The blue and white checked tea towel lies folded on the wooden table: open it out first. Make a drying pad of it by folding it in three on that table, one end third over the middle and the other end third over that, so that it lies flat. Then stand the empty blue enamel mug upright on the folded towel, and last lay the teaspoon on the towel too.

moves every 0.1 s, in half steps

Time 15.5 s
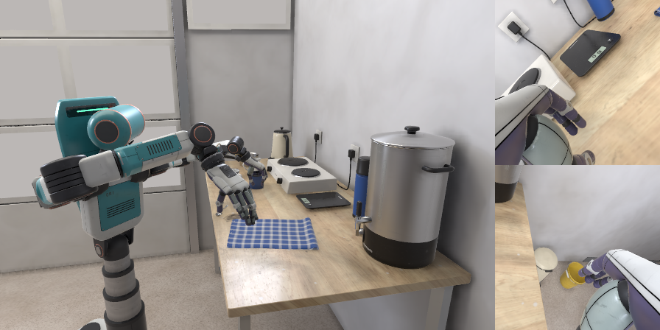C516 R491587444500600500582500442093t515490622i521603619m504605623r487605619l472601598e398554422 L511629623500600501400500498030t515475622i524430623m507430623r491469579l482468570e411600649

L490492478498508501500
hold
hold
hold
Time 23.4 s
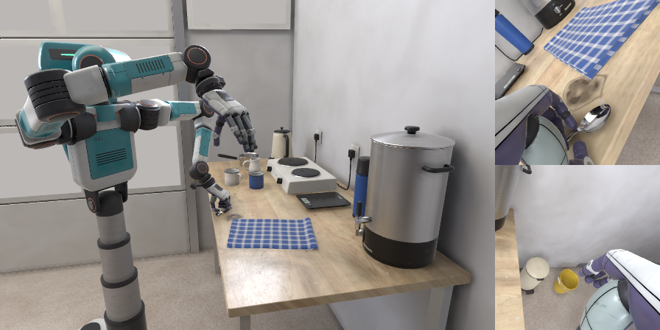C516 R491539444500600500582500442093t515490622i521603619m504605623r487605619l472601598e395507427 L469649579501600500404501529003t517468604i518436604m506463587r491469578l482468570e444539641

Lt500497500i500504500
Li500504499
L500500500t500498500i500504500
Lt500498500i500504500
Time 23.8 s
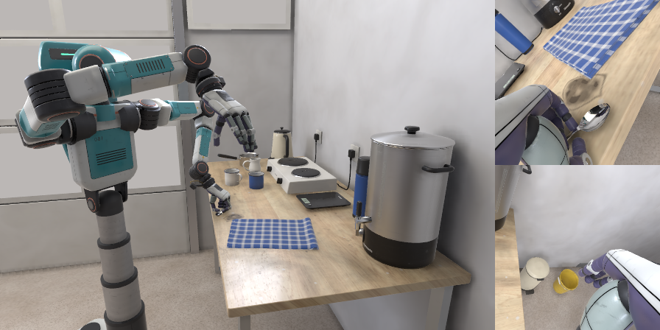C516 R491539445500600500582500442093t515490622i521603619m504605623r487605619l472601598e395507427 L468649579500600500404500529000t517464604i519441604m506463587r491469578l482468570e445539641

Lt500497500i500504499
Lt500497500i501505499
Lt501497500
Lt500498500
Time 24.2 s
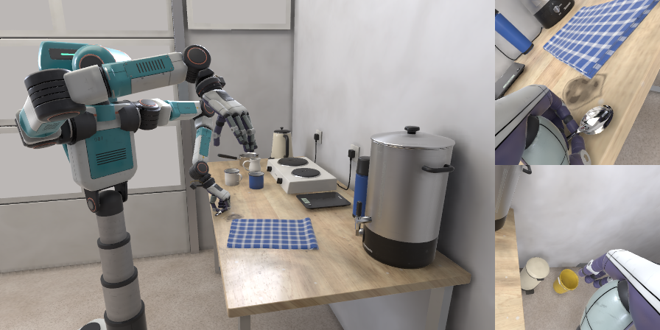C516 R491539445500600500582500442093t515490622i521603619m504605623r487605619l472601598e395507427 L469649579500600500404500529000t517461604i520446603m506463587r491469578l482468570e445539641

Lt500500499i500501499m500501499l501500499
Lt501497497i501504497m500502496r500501496l501501497
Ll502501496
Lm500502496r500501496l502501496
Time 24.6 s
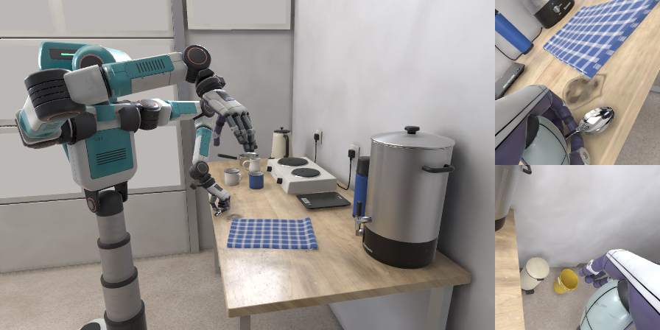C516 R491539445500600500582500442093t515490622i521603619m504605623r487605619l472601598e395507427 L469649579500600500404500529000t518460602i520448602m506465584r491469576l482469568e445539641

L498494501t500497499m500502496r500501496l502501496
L498486501i500503499m500502496r500501496l501501496
L500482500m500501496r500501496
L501482502m500501496r500501496l501500498e492488508
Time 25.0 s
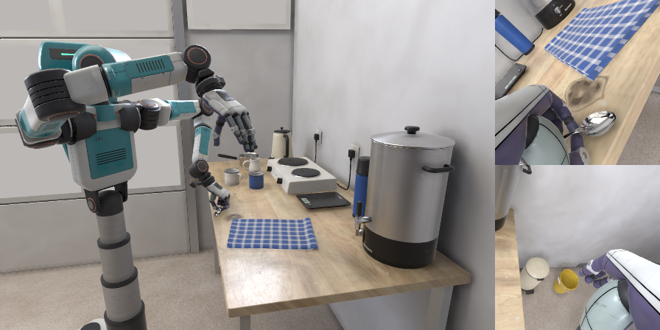C516 R491539445500600500582500442093t515490622i521603619m504605623r487605619l472601598e395507427 L469647579500600500404500529000t518460603i520449602m506467579r492470572l483470563e443538642

L502480506t500496499m500501496r500501496l501499498e489486509
L504478509m500501496r500501496e481484511
Re501498502 L506474513m500500497r500500496l500499499e479478511
L506472515l500500499
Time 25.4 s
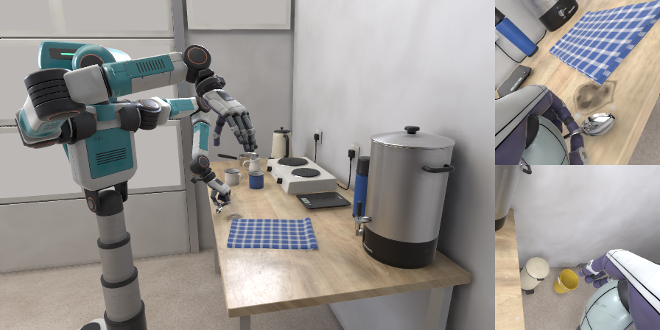C516 R491539445500600500582500442093t515490622i521603619m504605623r487605619l472601598e395507427 L470642581500600500404500529000t517459604i520448602m507468575r492471568l484469560e439534644

L505474517m500499498r500500497
L506474515r500500497
L504484509
L502494504
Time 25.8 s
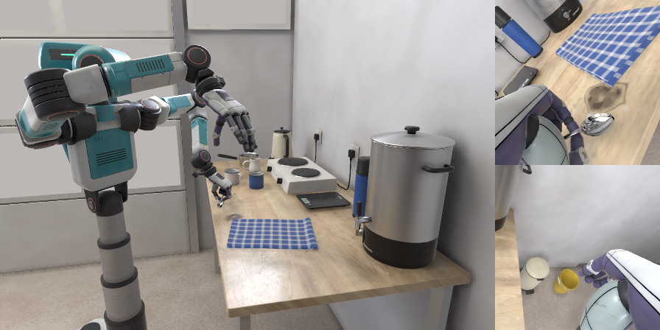C516 R491539445500600500582500442093t515490622i521603619m504605623r487605619l472601598e395507427 L471637584500600500404500529000t517459604i520448602m507467573r492471567l483470558e434529646

hold
hold
L502500530500504500500
L505500561500508500500
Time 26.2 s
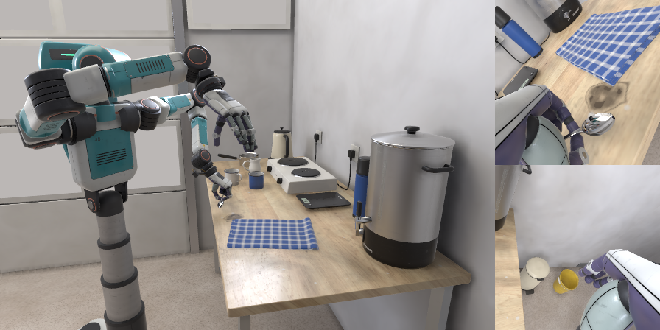C516 R491539444500600500582500442093t515490622i521603619m504605623r487605619l472601598e395507427 L471637587500600500405500530000t517459604i520448602m507467573r492471566l483470558e432528647

L504502575500510500500
L504502575500510500500
L505500572500510500500
L505500572500510500500
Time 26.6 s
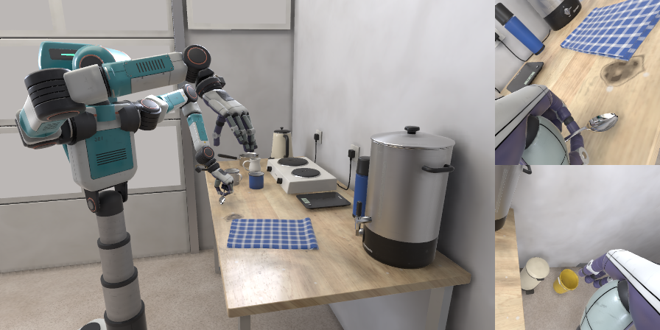C516 R491539445500600500582500442093t515490622i521603619m504605623r487605619l472601598e395507427 L472638603500600500407500537000t517459604i520448602m507467573r492471566l483470558e422523650

L505502572500510500500
L505502572500510500500
L505502572500510500500
L505502572500510500500
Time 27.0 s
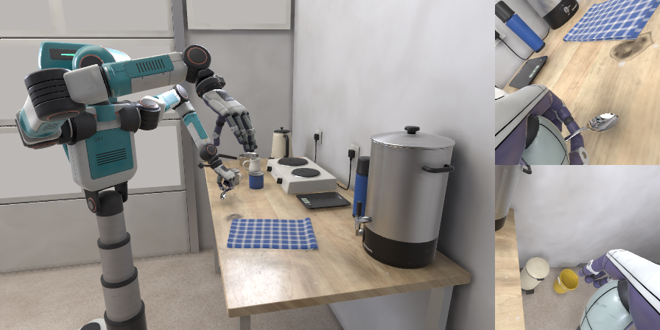C516 R491539445500600500582500442093t515490622i521603619m504605623r487605619l472601598e395507427 L473638619500600500410500544000t517459604i520448602m507467573r492471566l483470558e411524653

L503504566500510500500
L502506560500510500500
L504512544
L503520527502502499500
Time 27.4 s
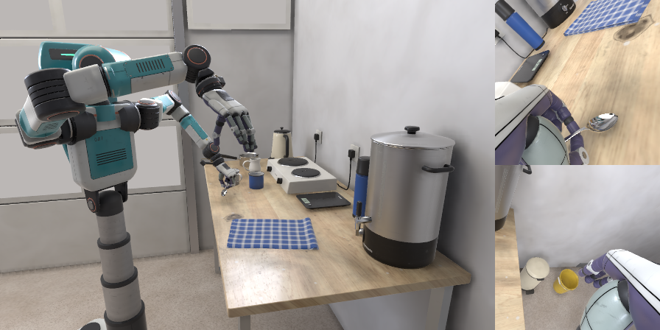C516 R491539445500600500582500442093t515490622i521603619m504605623r487605619l472601598e395507427 L473640631500600500414500550000t517459604i520448602m507467573r492471566l483470558e402531654

L502524514t501497498
L499528507t501498499i500501499m500500502r500499500l501499502
L497530503500500500500m500500504r500499501l500499504
L498528501r499499502
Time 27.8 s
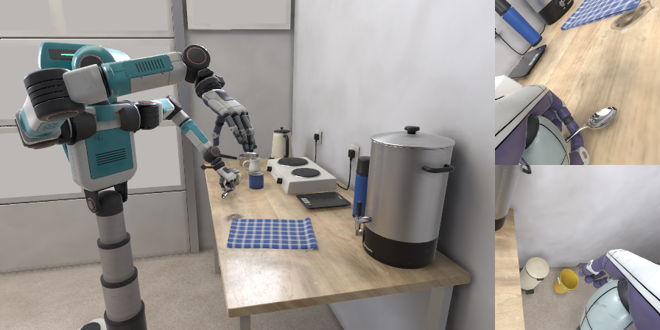C516 R491539445500600500582500442093t515490622i521603619m504605623r487605619l472601598e395507427 L474646633500600500414500551000t517459604i520448602m507467574r492470568l483469560e402537654

L500516500m500499503l500500504
Ll501500502
L498500501i501503498
Lt501497498m500500499r500500497l501500500
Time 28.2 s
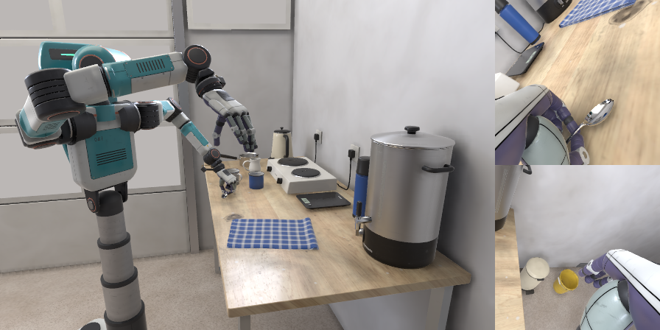C516 R491539445500600500582500442093t515490622i521603619m504605623r487605619l472601598e395507427 L474649633500600500414500551000t517459604i520448602m507466577r492470570l483469562e402539654

R499500498 Lt501496498m500501497r500501496l501500499
Lr500500497
Lt500501500i499498500m500500501r499500500l501500502
L500498500t499509501i498489502m500498508r500500503l500500502
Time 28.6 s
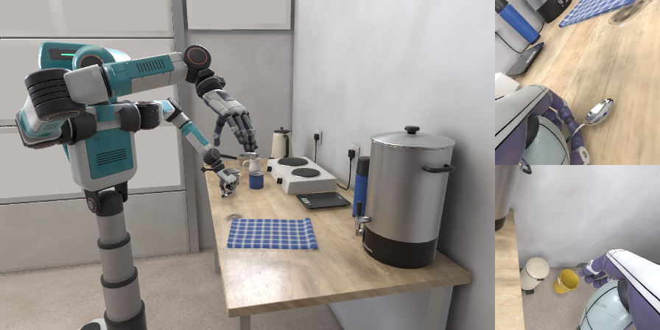C516 R491539444500600500582500442093t515490622i521603619m504605623r487605619l472601598e395507427 L474649634500600500414500551000t518459603i520448602m507467575r492470568l483469561e402539654

Lt499514500i497483503m500497509r500499503l500499509
Lt499513501i497485502m500499504r500499503l500499508
Lt500508502i499492501m500499503r500499503l500499506
Lt500504500m500499503r499499503
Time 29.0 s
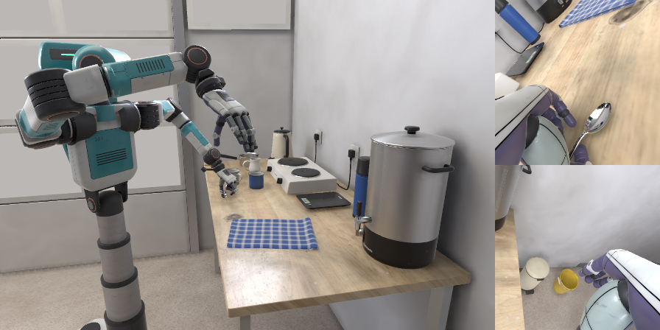C516 R491539444500600500582500442093t515490622i521603619m504605623r487605619l472601598e395507427 L474649634500600500414500551011t517473605i517431605m507465583r492469574l482469568e402539654

Lr499499503l500499502
Lt500501499m499499503l500499502
L500498500
Li499499500r500500501
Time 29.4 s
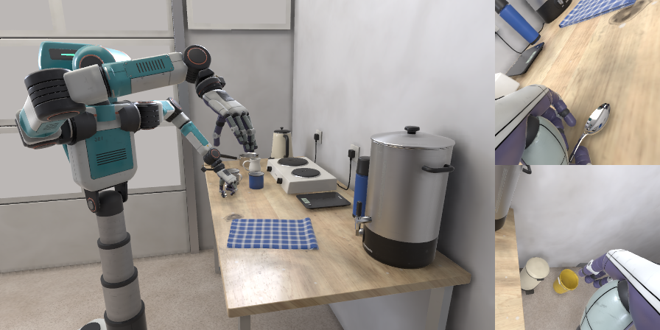C516 R491539444500600500582500442093t515490622i521603619m504605623r487605619l472601598e395507427 L474648634500600500414500551013t517475604i518430605m506464587r491468577l481468570e402539654

L499498498
hold
L498498501
hold
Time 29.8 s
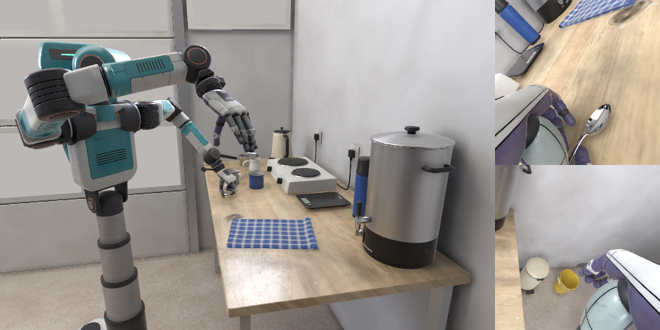C516 R491539444500600500582500442093t515490622i521603619m504605623r487605619l472601598e395507427 L474648633500600500414500551014t517475604i517429605m506464587r491468578l481468570e402539654

L500496500
L500492500
L501474497
L502456495
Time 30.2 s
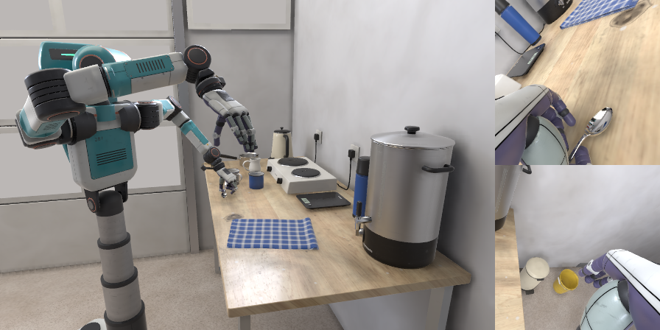C516 R491539444500600500582500442093t515490622i521603619m504605623r487605619l472601598e395507427 L474646633500600500414500551014t517475604i517429605m506464587r491468578l481468570e402536654

L503450486
L508452473500498500500
L516454456500494500500
L522458440498492501500
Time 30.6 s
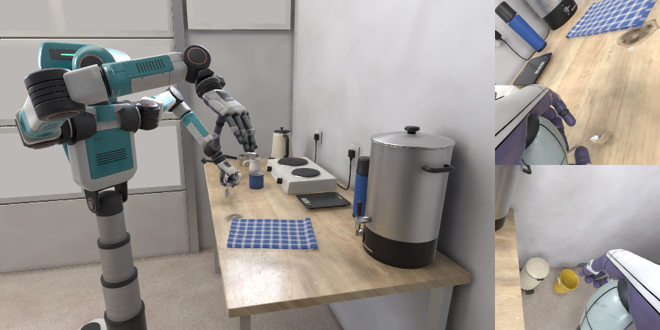C516 R491539444500600500582500442093t515490622i521603619m504605623r487605619l472601598e395507427 L476635628500600501413500549014t517475604i517429605m506464587r491468578l481468570e406524653

L524462429498490501500
L522468430500490500500
L511482456
L503494486
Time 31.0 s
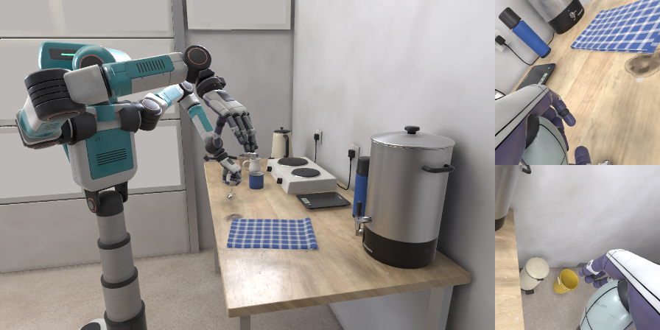C516 R492540444500600500582500442093t515490622i521603619m504605623r487605619l472601598e395507427 L481629614500600501410499543014t517475604i517429605m506464587r491468578l481468570e419514649

R495496504 L498498501
hold
R501500497 L500498500
R502502495 L503498497500500500500
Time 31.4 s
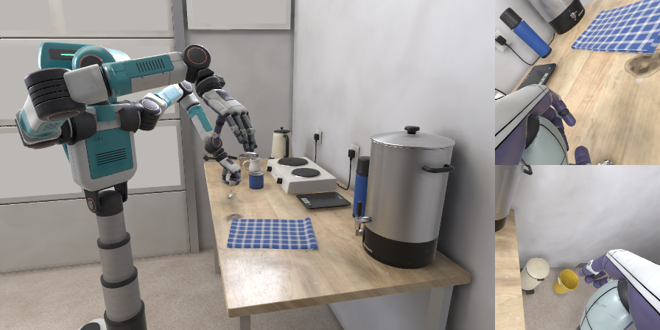C516 R491539445500600500582500442093t515490622i521603619m504605623r487605619l472601598e395507427 L480628614500600500410500543014t517475604i517429605m506464587r491468578l481468570e418514650

hold
R499502507504500498500
R501510517513502499500
R505520526519504498500
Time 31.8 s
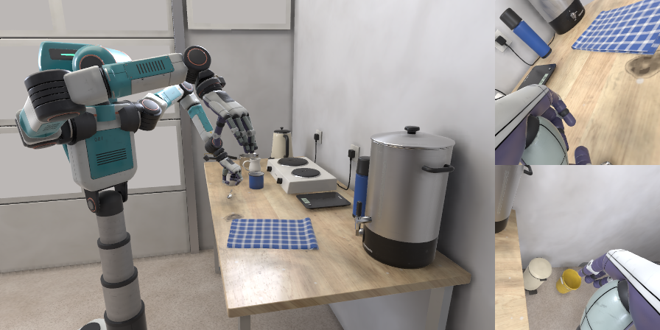C516 R491541446500600504581502442093t515490622i521603619m504605623r487605619l472601598e396508427 L480628614500600500410500543014t517475604i517429605m506464587r491468578l481468570e419514649

R509526540527506497500e504510500
R508532553536508497500e504508500
R507534562543512499500e506514499
R507536571553516501500e508522499
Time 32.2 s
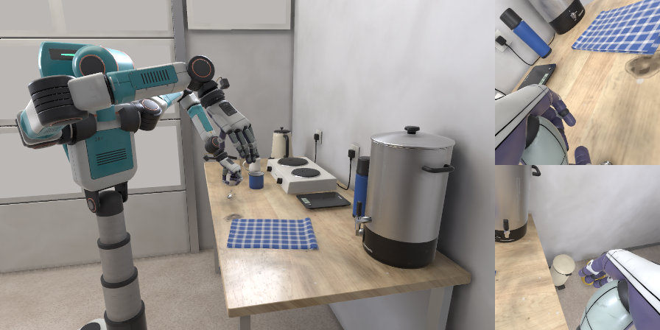C516 R493547458502596529577517439093t515490622i521603619m504605623r487605619l472602598e397511427 L480628614500600500410500543014t517475604i517429605m506464587r491468578l481468570e418514649

R508536579561520504500e508524499
R507532586568526505500e507528497 L500500500
R503526592574532509500e507530497
R505522592580536518500e508532499
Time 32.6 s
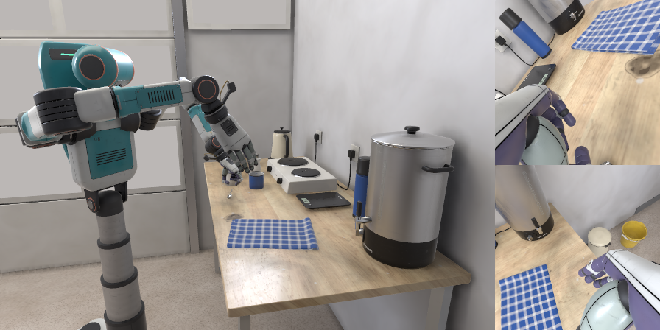C516 R494554479508570571563551442093t515490622i521603619m504605623r487605619l472602598e398517426 L480628614500600500410500543014t517475604i517429605m506464587r491468578l481468570e419514649

R510512589585540524500e512534502
R513502586590546531500e512536502
R515494579593550538500e509540500
R520488566596552545500e507536501
